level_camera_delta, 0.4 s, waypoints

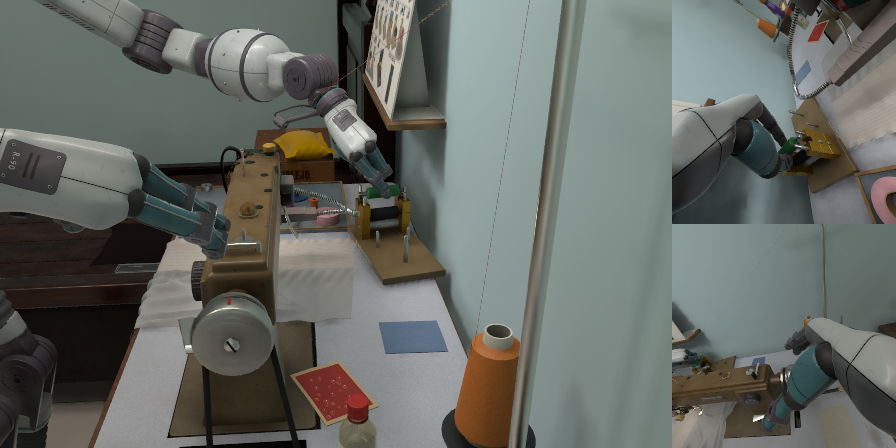R -185 241 537, 14 71 69, 98 0 -20, 119, tips 21 -14 152, 30 130 154, 6 130 155. L 77 435 1128, 50 86 8, -32 10 94, 5, tips 19 -40 153, 24 -77 155, 9 -55 78. Base. Camera 547, -1 41 91, 100 2 0

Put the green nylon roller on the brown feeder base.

R500500500t500500500i500500500m500500500 L499504500500499500495t501494498i501506498m500500500 B500500500
